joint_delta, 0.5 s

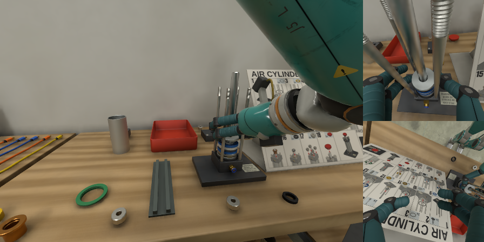R joints 117 71 -110 68 -61 88 80, 530 -393 260, 0 0 -100, -40 92 0, 50, tips 0 -34 131, 12 33 132, -12 33 132. L joints 120 -8 -111 72 -118 76 24, 499 -180 107, 84 10 -54, 1 -98 -18, 47, tips 0 30 146, 12 -39 147, -12 -29 148. Torso joints 487. Base. Head -9 17. Camera 201 -14 240, 94 -14 -30, -15 -99 0

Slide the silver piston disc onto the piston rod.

R512498501507502509526501t500500500i500500500m500500500 L496497497498498499502485t500501500i500501499m500506499 B500500500 E500500
